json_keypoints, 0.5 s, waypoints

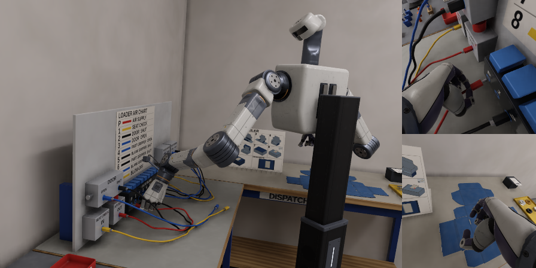R 385 -459 227, 36 4 -93, 10 -99 0, 19, tips 17 23 106, 17 70 107, 6 44 75, -10 40 66, -21 39 59. L 314 603 40, 40 12 -91, 67 -71 21, 0, tips 18 -38 106, 19 -52 108, 7 -46 63, -11 -43 56, -22 -42 51. Base. Camera -836 1130 574, 81 -56 -16, -55 -83 7
{"right": {"points": [341.5, -463.0, 338.6, 382.6, -439.4, 226.7, 386.6, -478.0, 226.7], "thumb": [17.1, 23.3, 105.8], "index": [17.3, 70.4, 107.4], "middle": [6.4, 43.8, 74.5], "ring": [-9.8, 40.5, 66.1], "little": [-21.4, 38.8, 59.2]}, "left": {"points": [265.5, 589.0, 148.5, 320.7, 595.9, 41.7, 307.3, 610.1, 37.5], "thumb": [17.5, -38.3, 106.4], "index": [19.1, -52.0, 108.0], "middle": [6.8, -45.6, 62.6], "ring": [-10.6, -43.4, 55.6], "little": [-22.1, -41.8, 50.6]}, "base": [0.0, 0.0, 0.000]}

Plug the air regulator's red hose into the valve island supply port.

{"right": {"points": [341.5, -463.1, 338.5, 382.6, -439.4, 226.6, 386.6, -478.2, 226.6], "thumb": [17.0, 23.3, 105.8], "middle": [6.4, 43.8, 73.8], "ring": [-9.8, 40.5, 66.3], "little": [-21.1, 38.8, 59.1]}, "left": {"points": [268.0, 594.3, 148.4, 323.5, 601.1, 41.7, 309.8, 615.6, 37.4], "thumb": [18.6, -48.3, 101.0], "index": [21.1, -42.8, 102.6], "middle": [6.7, -45.2, 62.2], "ring": [-10.3, -42.9, 55.6], "little": [-21.7, -42.2, 50.3]}}
